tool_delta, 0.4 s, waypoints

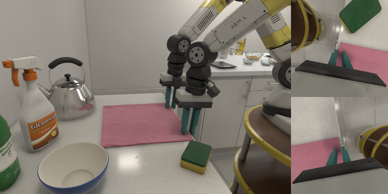R 119 353 773, -5 100 -1, 98 5 20, 19. L 155 353 568, -5 100 -1, -99 -5 -14, 19. Camera 1278, 1 38 93, 100 -3 0

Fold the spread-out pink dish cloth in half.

R500500501500500500493 L500501501500500500493
